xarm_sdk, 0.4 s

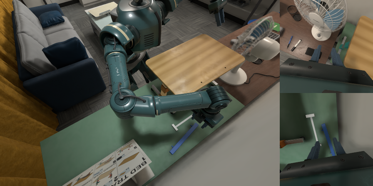R 530 -258 131, 6 3 -100, 95 -32 5, 44. L 391 316 287, 58 -9 -81, -15 -99 0, 34. Base. Camera 445 -571 697, -34 43 -83, 82 57 -4
right.set_servo_cartesian([529.6, -257.7, 130.8, 177.1, -2.8, 71.7])
right.set_gripper_position(337)
left.set_servo_cartesian([391.0, 315.9, 287.3, 179.8, -35.6, -8.7])
left.set_gripper_position(260)
base.move(0.0, 0.0, 0.0)

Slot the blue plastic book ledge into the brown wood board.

right.set_servo_cartesian([535.4, -263.5, 78.7, 179.7, 0.2, 77.4])
left.set_servo_cartesian([390.8, 315.8, 287.1, 179.8, -35.6, -8.7])
base.move(-0.2, -0.1, 0.0)
